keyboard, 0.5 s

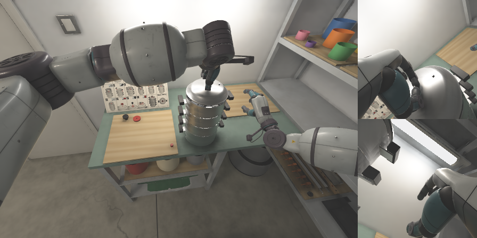R 348 484 586, -13 42 90, -6 -91 42, 41, tips 21 16 153, 22 100 154, 9 54 92. L 118 350 521, -1 100 9, -5 9 -99, 0, tips 25 -46 133, 29 -66 135, 9 -56 78. Base. Head -8 47. Camera 682, 0 73 68, 100 0 0

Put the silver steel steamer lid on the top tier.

L> f13 w1
